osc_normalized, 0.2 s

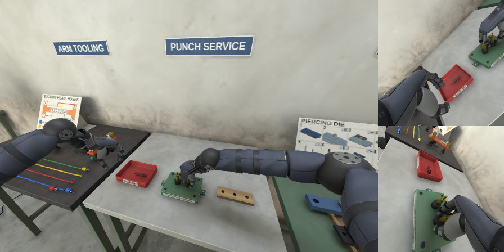R 572 36 47, -1 0 -100, 73 69 0, 22, tips 14 27 125, 21 65 127, 4 64 126, -13 61 122, -27 64 109. L 556 341 164, 0 0 -100, -93 38 0, 40, tips 15 -19 124, 24 -74 125, 6 -75 126, -10 -40 66, -21 -39 60. Base. Camera 142 6 552, 89 5 -46, 6 -100 0

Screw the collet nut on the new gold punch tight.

[0.004, 0.002, 0.000, 0.001, -0.002, -0.074, 0.88, 0.007, 0.071, -0.018, 0.000, -0.016, -0.010, -0.001, -0.001, -0.009, 0.000, 0.000, 0.000, 0.000, -0.009, 0.000, 0.000, 0.000, 0.000, 0.000, 0.000, 0.000, 0.18, 0.000, 0.000, 0.000, 0.000, 0.000, 0.000, 0.000, 0.000, 0.000, 0.000, 0.000, 0.000, 0.000, 0.000, 0.000, 0.000, 0.000, 0.000]
